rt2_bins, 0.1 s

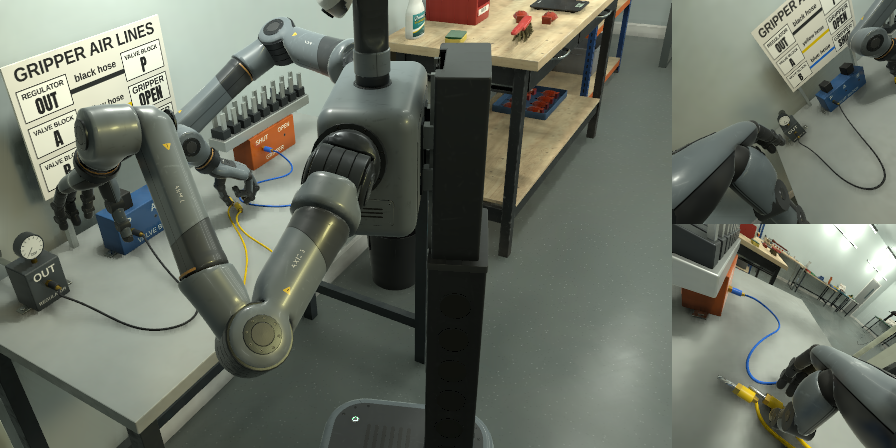R 435 -223 886, 5 -8 -100, -82 -57 0, 26, tips 16 26 123, 25 68 124, 6 67 124, -13 40 67. L 457 299 1138, 0 0 -100, -91 42 0, 96, tips 17 13 122, 29 -106 123, 6 -107 125, -18 -107 121. Base. Camera -122 1115 1687, 19 -83 -53, -98 -19 -6

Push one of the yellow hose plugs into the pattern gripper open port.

0 128 128 123 128 129 129 186 128 128 128 128 128 128 128 128 128 128 128 128 128 128 128 128 128 128 0 128 128 128 128 128 128 128 128 128 128 128 128 128 128 128
